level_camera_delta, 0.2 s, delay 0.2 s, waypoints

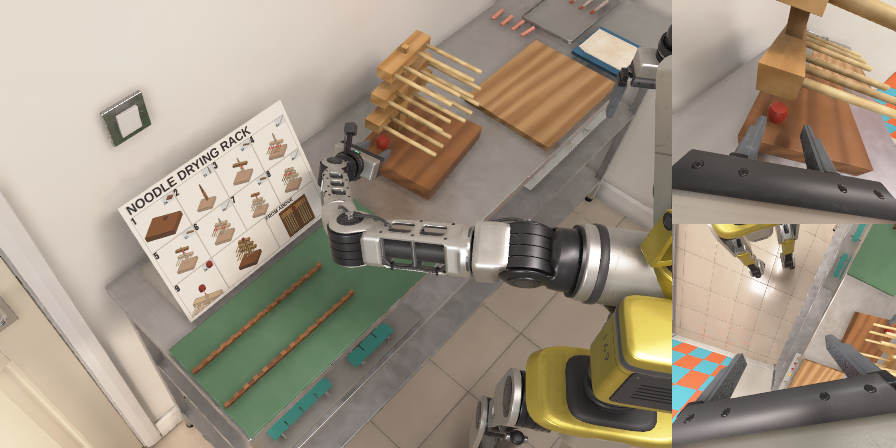R 546 809 829, 0 100 0, -99 0 17, 110. L 100 1171 1076, 50 43 75, 84 -3 -55, 48. Base. Camera 1253, 0 81 59, 100 0 0

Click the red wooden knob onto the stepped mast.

R500500500 L501512506510489498500 B500500500
